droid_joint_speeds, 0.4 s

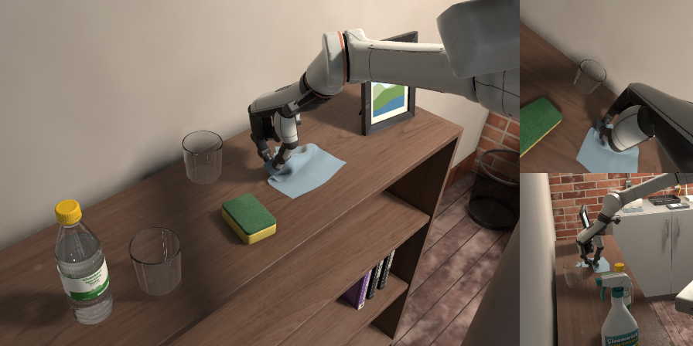R joints -33 3 107 2 44 -33, 511 351 995, -4 -4 -100, 68 73 -5, 0, tips 22 57 174, 24 77 175, 9 64 89, -14 61 79, -31 60 72. Torso joints 423. Camera -340 378 1631, 79 0 -62, 3 -100 3

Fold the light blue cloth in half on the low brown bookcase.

[0.01, -0.03, 0.09, 0.05, -0.07, -0.02, 1.00, 0.000, 0.000, 0.000, 0.000, 0.000, 0.000, 0.000, 0.000, 0.000, 0.000, 0.000, 0.000, 0.000, 0.000, 0.000, 0.000]
